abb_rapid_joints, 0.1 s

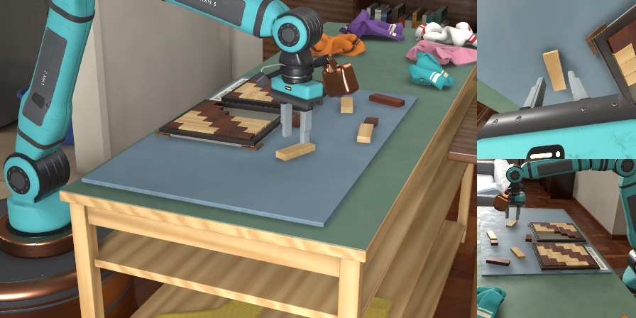R joints 19 17 87 0 75 -68, 787 -244 54, 0 0 -100, -76 65 0, 45. Camera 938 -1744 612, -17 91 -38, 98 18 -1
MoveAbsJ [18.6,17.3,87.0,0.1,75.5,-68.3], vmax, fine, tool0;
g_MoveTo 44.6;

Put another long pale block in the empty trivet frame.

MoveAbsJ [18.6,17.6,86.9,0.2,75.5,-69.3], vmax, fine, tool0;
